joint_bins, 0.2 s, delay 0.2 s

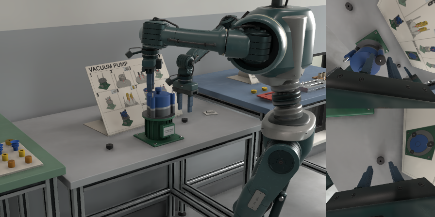R joints 85 41 -113 104 -101 66 -3, 420 -179 65, 0 -1 -100, 94 -34 0, 46. L joints 95 12 -101 79 -84 81 82, 498 12 201, 1 0 -100, 27 -96 0, 36. Torso joints 457. Base. Camera -211 1540 655, 37 -87 -31, -92 -39 0

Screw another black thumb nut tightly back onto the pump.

130 126 123 128 128 124 57 106 126 122 128 114 128 128 120 83 131 128 128 128
